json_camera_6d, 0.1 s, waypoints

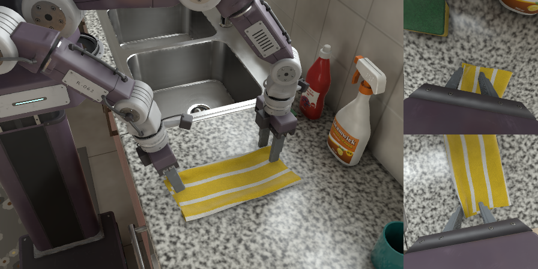R -64 106 930, 25 64 73, 38 63 -68, 45. L 174 40 1007, -1 72 70, 39 65 -66, 45. Camera 753, 1 -72 -70
{"right": {"position": [-0.064, 0.106, 0.930], "rotation": [0.891, -0.446, 0.083, 0.378, 0.628, -0.680], "gripper": 0.045}, "left": {"position": [0.174, 0.040, 1.007], "rotation": [0.921, -0.263, 0.288, 0.390, 0.645, -0.657], "gripper": 0.045}}

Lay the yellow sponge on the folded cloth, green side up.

{"right": {"position": [-0.064, 0.100, 0.924], "rotation": [0.889, -0.450, 0.080, 0.379, 0.628, -0.680], "gripper": 0.045}, "left": {"position": [0.174, 0.034, 1.002], "rotation": [0.921, -0.265, 0.287, 0.391, 0.644, -0.657], "gripper": 0.048}}
